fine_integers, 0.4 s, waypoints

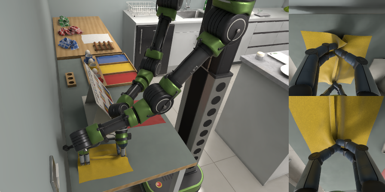R 467 198 831, 0 0 -100, -9 -100 0, 0, tips 0 1 141, 12 6 144, -12 4 144. L 640 183 831, 0 0 -100, -10 -100 0, 0, tips 0 4 141, 12 -7 144, -12 -8 144. Base. Camera 659 824 1685, -34 -73 -60, -93 36 8
46667,19806,83128,-31370,1383,61,0,0,115,14054,1152,625,14352,-1151,371,14431,64046,18255,83148,-31365,1556,-58,0,0,382,14094,1151,-701,14378,-1152,-766,14448,0,0,0

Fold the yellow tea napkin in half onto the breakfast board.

46560,19389,85753,-31391,1110,75,0,0,1478,13253,1152,-492,13837,-1152,-932,13769,63808,18172,85623,-31388,1283,-44,0,0,-1025,13293,1152,559,13783,-1151,662,13811,10,-4,0
